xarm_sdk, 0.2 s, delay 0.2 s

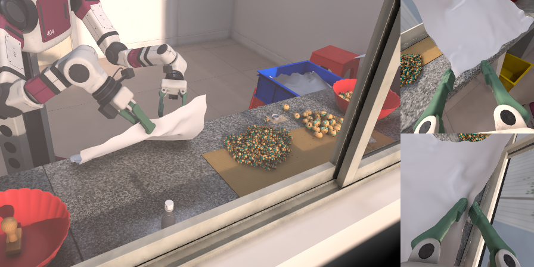R 581 -395 923, 66 20 -73, 71 -49 50, 1. L 562 -112 804, 21 -89 -41, -97 -23 0, 55. Camera 845 -1125 1433, -15 82 -56, 97 23 8
right.set_servo_cartesian([580.5, -395.1, 923.2, 145.2, -27.9, 73.0])
right.set_gripper_position(12)
left.set_servo_cartesian([562.0, -112.0, 803.9, 179.5, -66.1, -76.0])
left.set_gripper_position(467)

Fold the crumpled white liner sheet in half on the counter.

right.set_servo_cartesian([605.8, -388.4, 916.0, 147.6, -28.5, 73.3])
right.set_gripper_position(4)
left.set_servo_cartesian([577.5, -145.5, 805.2, 179.7, -65.8, -77.3])
